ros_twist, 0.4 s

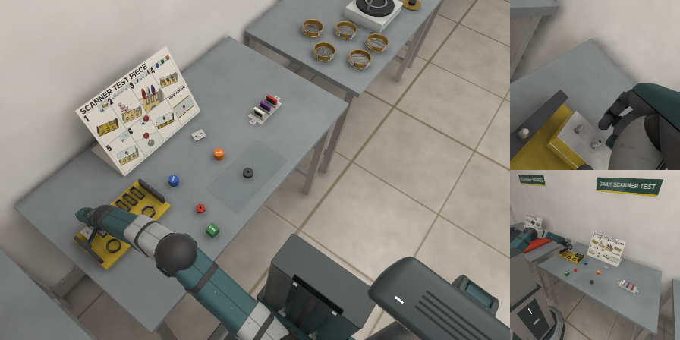R 94 -716 31, 0 -2 -100, 2 -100 2, 30, tips 16 16 107, 16 79 108, 6 44 74. Base. Camera 239 6 1301, -45 -29 -85, -60 80 5

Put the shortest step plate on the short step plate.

twist: {linear: {x: 0.004, y: -0.002, z: 0.126}, angular: {x: 0.02, y: -0.01, z: 0.00}}
gripper: {position: 0.030}
thumb: {thumb_x: 0.000, thumb_y: 0.000, thumb_z: 0.000}
index: {index_x: 0.000, index_y: 0.000, index_z: 0.000}
middle: {middle_x: 0.000, middle_y: 0.000, middle_z: 0.000}
cmd_vel: {linear: {x: 0.000, y: 0.000}, angular: {z: 0.000}}
